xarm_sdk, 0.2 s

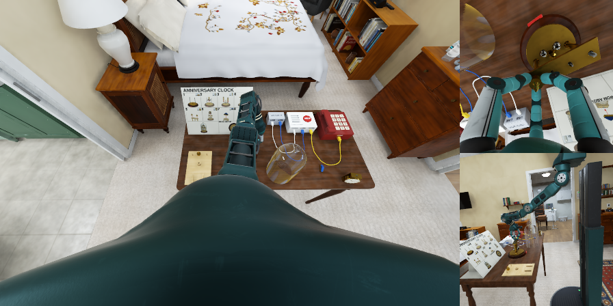R 555 -158 154, -1 0 -100, 80 60 0, 20, tips 0 -19 152, 15 9 152, -16 9 152. Base. Head -3 62. Camera 96 -4 877, 46 -2 -89, -5 -100 0
arm.set_servo_cartesian([554.6, -158.2, 154.0, -179.8, -0.3, 126.8])
arm.set_gripper_position(113)
arm.move_thumb(0.0, -18.6, 151.9)
arm.move_index(15.2, 8.7, 152.2)
arm.move_middle(-15.8, 9.1, 152.1)
base.move(0.0, 0.0, 0.0)
head.move(-3.0, 62.4)

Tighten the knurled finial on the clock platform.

arm.set_servo_cartesian([553.6, -158.3, 154.9, -180.0, -0.1, 127.7])
arm.set_gripper_position(27)
arm.move_thumb(0.0, -15.6, 150.4)
arm.move_index(10.6, 6.3, 150.2)
arm.move_middle(-10.8, 6.1, 150.1)
